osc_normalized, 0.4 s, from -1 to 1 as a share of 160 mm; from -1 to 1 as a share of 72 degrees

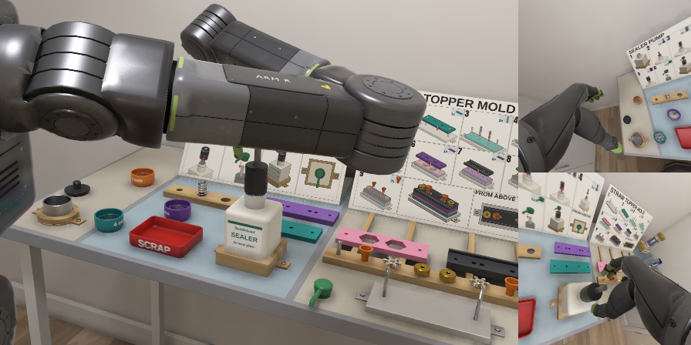R 357 -410 222, 0 0 -100, 57 -82 0, 63, tips 15 8 124, 24 85 126, 6 86 125, -10 40 66, -21 39 59. L 498 -81 471, 0 0 -100, -100 0 0, 96, tips 15 12 123, 21 -106 124, 4 -106 125, -13 -107 122, -28 -104 102. Camera -523 -413 516, 93 0 -36, 2 -100 5

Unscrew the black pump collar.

[0.002, 0.001, -0.055, 0.000, 0.000, 0.000, -0.29, 0.000, 0.000, 0.000, 0.000, 0.000, 0.000, 0.000, -0.007, 0.000, 0.000, 0.000, 0.000, 0.000, 0.000, 0.000, 0.000, 0.000, 0.000, 0.000, 0.000, 0.000, -1.00, 0.000, 0.000, 0.000, 0.000, 0.000, 0.000, 0.000, 0.000, 0.000, 0.000, 0.000, 0.000, 0.000, 0.000, 0.000]
